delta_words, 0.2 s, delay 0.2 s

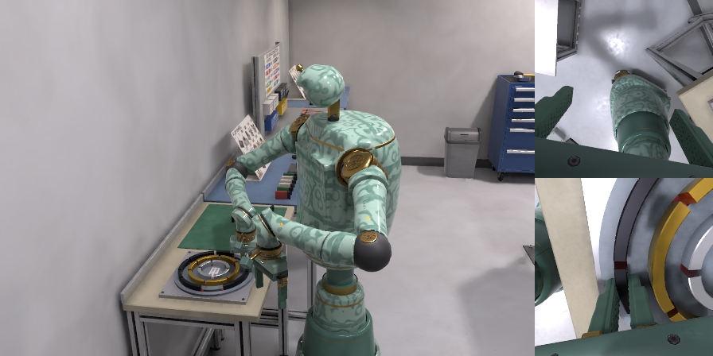R -97 919 1547, 0 100 1, -100 0 2, 12. L -14 781 1178, 0 100 0, -52 0 86, 110. Base. Camera 1804, -1 35 94, 100 3 0

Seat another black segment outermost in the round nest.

R right 0 tipaway 0 open 15
